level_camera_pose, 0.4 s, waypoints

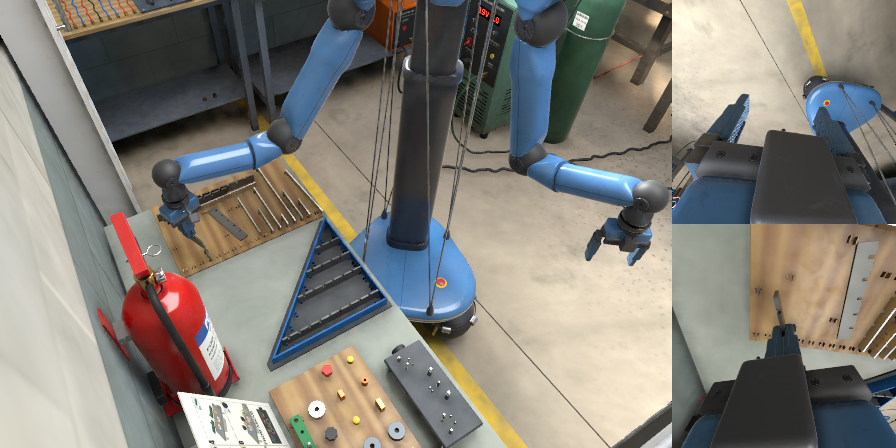R -431 1070 896, -1 100 0, 63 0 78, 5. L 693 1043 774, 0 100 0, -99 0 17, 94. Base. Camera 1154, -1 76 65, 100 2 0
R392767474499600500563500578005 L673761443500600500401500517094 B500500500

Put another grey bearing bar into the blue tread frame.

R427767471498600501525500597000
